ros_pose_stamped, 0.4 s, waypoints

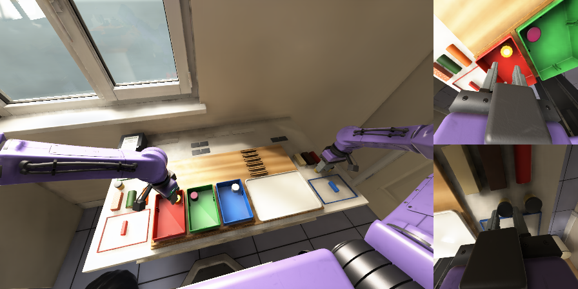R 410 -604 43, 0 0 -100, -1 -100 0, 31. L 384 108 112, 0 0 -100, -70 -71 0, 34. Base. Camera 128 -16 637, 67 -14 -73, -21 -98 0
right_pose: {position: {x: 0.4100, y: -0.6035, z: 0.0431}, orientation: {x: -1.000, y: 0.003, z: -0.001, w: 0.001}}
right_gripper: {position: 0.0313}
left_pose: {position: {x: 0.3837, y: 0.1082, z: 0.1119}, orientation: {x: 0.925, y: -0.379, z: -0.002, w: 0.001}}
left_gripper: {position: 0.0343}
base: {forward: 0.0000, left: 0.0000, turn_left: 0.000}

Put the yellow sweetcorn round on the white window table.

right_pose: {position: {x: 0.4093, y: -0.6037, z: 0.0688}, orientation: {x: -1.000, y: 0.003, z: -0.001, w: 0.001}}
right_gripper: {position: 0.0453}
left_pose: {position: {x: 0.3809, y: 0.1057, z: 0.0757}, orientation: {x: 0.959, y: -0.285, z: 0.001, w: -0.001}}
